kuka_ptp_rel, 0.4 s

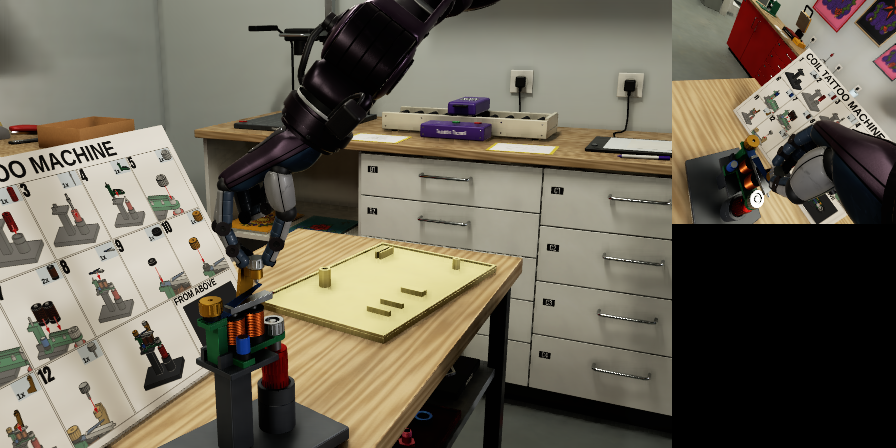R joints 75 7 -102 70 41 -68 91, 595 37 196, 0 1 -100, 98 -19 0, 9, tips 12 29 104, 20 51 105, 6 51 105, -8 35 47, -18 35 43. Torso joints 892. Base. Camera 551 677 402, -4 -96 -27, -100 4 0

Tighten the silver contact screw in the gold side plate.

PTP_REL {A1 0.31, A2 1.48, A3 -0.16, A4 1.57, A5 0.00, A6 2.51, A7 -3.48}
GRIP(0.0)
SET_thumb({thumb_x -0.8, thumb_y -9.1, thumb_z 2.6})
SET_index({index_x 1.4, index_y 4.0, index_z 1.7})
SET_middle({middle_x 0.3, middle_y 3.6, middle_z 1.9})
SET_ring({ring_x 0.1, ring_y 0.4, ring_z -0.9})
